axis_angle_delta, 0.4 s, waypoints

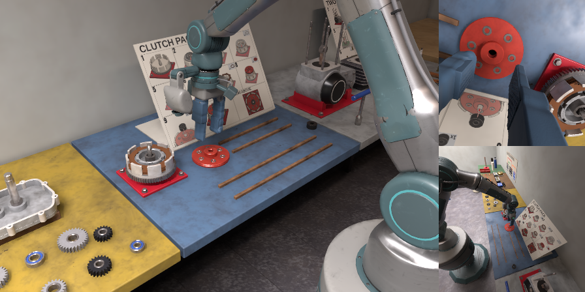R 577 -16 80, 0 10 -99, 1 99 10, 43. Base. Camera -58 589 584, 59 -62 -52, -72 -69 1

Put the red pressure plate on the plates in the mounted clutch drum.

position: -0.3 -0.6 -3.7; rotation: 0.67 0.46 0.58 0.4
base: 0.0 0.0 0.0
